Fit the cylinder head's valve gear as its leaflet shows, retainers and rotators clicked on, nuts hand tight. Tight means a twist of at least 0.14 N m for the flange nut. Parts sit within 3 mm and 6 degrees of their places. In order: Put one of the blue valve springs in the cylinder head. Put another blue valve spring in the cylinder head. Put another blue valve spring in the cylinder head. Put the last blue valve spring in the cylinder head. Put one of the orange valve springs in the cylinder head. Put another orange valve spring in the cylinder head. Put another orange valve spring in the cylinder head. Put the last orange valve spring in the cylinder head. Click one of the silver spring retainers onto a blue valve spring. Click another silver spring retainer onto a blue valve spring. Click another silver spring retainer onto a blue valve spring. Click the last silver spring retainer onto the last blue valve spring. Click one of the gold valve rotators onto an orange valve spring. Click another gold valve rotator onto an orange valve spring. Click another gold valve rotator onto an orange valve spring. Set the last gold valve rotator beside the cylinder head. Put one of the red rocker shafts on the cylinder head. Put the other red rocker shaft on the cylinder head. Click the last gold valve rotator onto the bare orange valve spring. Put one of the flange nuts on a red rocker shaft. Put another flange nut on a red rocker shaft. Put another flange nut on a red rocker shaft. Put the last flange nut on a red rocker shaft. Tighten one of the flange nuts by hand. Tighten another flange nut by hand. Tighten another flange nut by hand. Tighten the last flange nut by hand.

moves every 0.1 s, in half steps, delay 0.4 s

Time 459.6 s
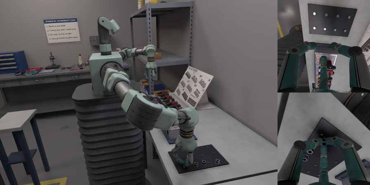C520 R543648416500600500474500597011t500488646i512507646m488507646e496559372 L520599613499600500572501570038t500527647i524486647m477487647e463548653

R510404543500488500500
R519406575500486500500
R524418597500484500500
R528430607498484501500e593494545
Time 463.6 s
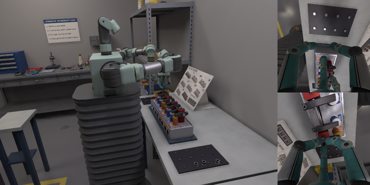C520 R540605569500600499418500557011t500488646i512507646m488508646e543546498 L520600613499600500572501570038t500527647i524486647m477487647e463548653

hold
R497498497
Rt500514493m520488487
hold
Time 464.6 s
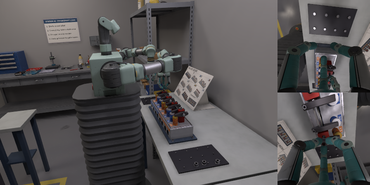C520 R540605569500600499418500557011t500487646i512507646m488508646e543546498 L520600613499600500572501570038t500527647i524486647m477487647e463548653

R497510497
R497512497
R499512496
R499512496
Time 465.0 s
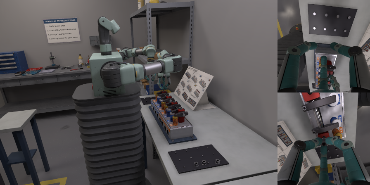C520 R540606569500600499418500557011t500487646i512507646m488508646e544547498 L520600613499600500572501570038t500527647i524486647m477487647e463548653

R499510496
R500510494
hold
R500498497
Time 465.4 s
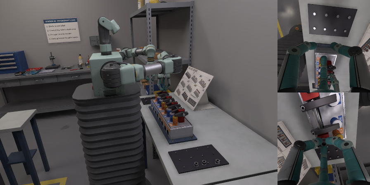C520 R540609568500600499418500557011t500488646i512507646m488508646e544549498 L520600613499600500572501570038t500527647i524486647m477487647e463549653

hold
hold
R499498496
hold
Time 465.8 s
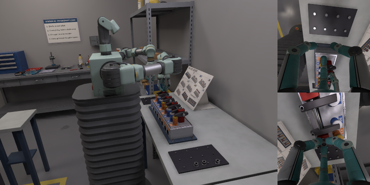C520 R540609568500600500418500557011t500488646i512507646m488508646e544549497 L520599613499600500572501570038t500527647i524486647m477487647e463549653

hold
R499498496500546500500
R499498496500592500500
R499500496500628500500
R500500497500634500500
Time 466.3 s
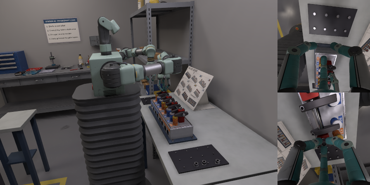C520 R540609568500600499418500557011t500488646i512507646m488508646e544549498 L520600613499600500572501570038t500527647i524486647m477487647e464549653

R500500497500636500500
R500500497500628500500t500511494i484493491m514489491
R500498497500590500500t500504498i494498497m504496497
R500494497t500499500i500501500m499500500
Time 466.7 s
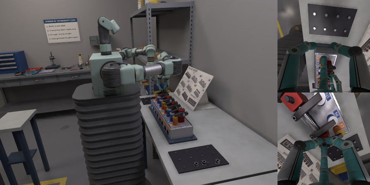C520 R540609568499600499460500592011t500488646i513506646m488509646e544553498 L520599613499600500572501570038t500527647i524486647m477487647e464548653

R500476494t500498500i501501500m498501500
R501458483t500497500i501502500m496501500
R503458445499494498500t500496500i502502499m496502500
R507474403500490500500t500491500i506504499m493503500e534496419
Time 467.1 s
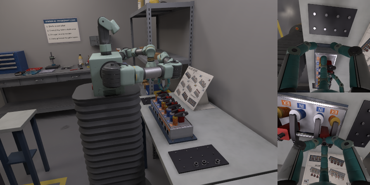C520 R540609569499600500527501596013t500487646i514506647m489509646e543556498 L520599613499600500572501570038t500527647i524486647m477487647e464549653

R508488370500488500500i505504500m494502501
R509492359500488500500
R507496359500488500500t500498500
R505498363498486501500m498500500
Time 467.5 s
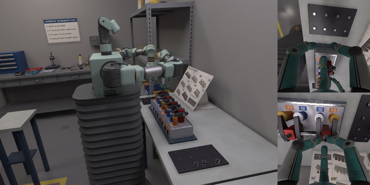C520 R541604564499600499528501596020t500483646i516508646m485511646e547553491 L520600613499600500572501570038t500527647i524486647m477487647e464548653

R505498363498486501500m499500500
R505496363498486501500
R509496362500488500500
R510496363500488500500
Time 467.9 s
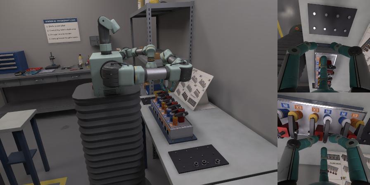C520 R543603539500600500521500598032t500476646i520512646m480512647e553554467 L521599613499600500572501570038t500527647i524486647m477487647e463548653

R510498363498488501500
R510498366498488501500
R510500366498488501500
R512500368500488500500
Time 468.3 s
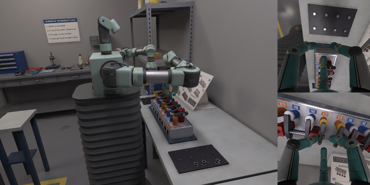C520 R545603515500600500512500599032t500476646i521512646m479512647e552554442 L520600613499600500572501570038t500527647i524486647m477487647e463548653

R512506368497486500500
R512516368497486500500
R512530368500486500500
R512540368500488500500i499500500m501499500
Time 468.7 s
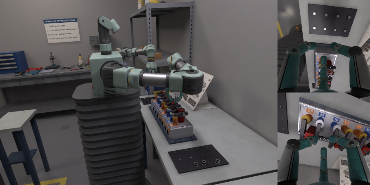C520 R547603491499600500505500600032t500476646i521512646m479512647e544553417 L520599613499600500572501570038t500527647i524486647m477487647e463548653

R510550372500488500500i500500501
R511556376499488498500i499500500
R510562382499488498500t500501500
R512562383499488498500
